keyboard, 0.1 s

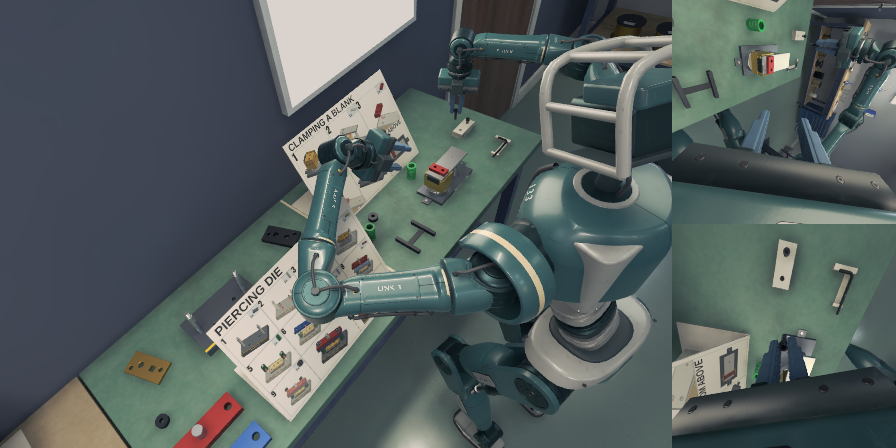R 265 826 1085, 1 100 0, 96 -1 -29, 12. L 69 707 764, 67 57 47, 47 -82 33, 41. Base. Camera 1814, -9 77 63, 99 12 0

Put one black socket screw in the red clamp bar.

R> a9 s18 q10 x12
